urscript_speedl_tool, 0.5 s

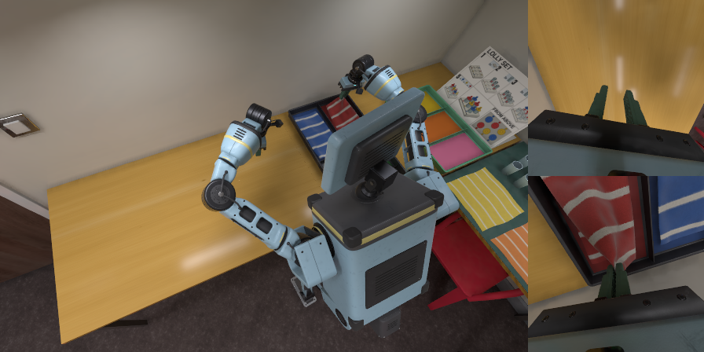R 443 1024 1003, -14 99 5, -93 -11 -35, 3. L 11 943 616, 0 100 0, 16 0 -99, 30. Base. Camera 1943, 4 89 46, 100 -4 0

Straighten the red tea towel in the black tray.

speedl(in_tool([0.000, 0.014, 0.001, -0.14, 0.02, 0.04]), a=5) # right
rq_move(253) # right
speedl(in_tool([0.000, 0.000, 0.000, 0.00, 0.00, 0.00]), a=5) # left
rq_move(186) # left
set_base([0.000, 0.000, 0.000])
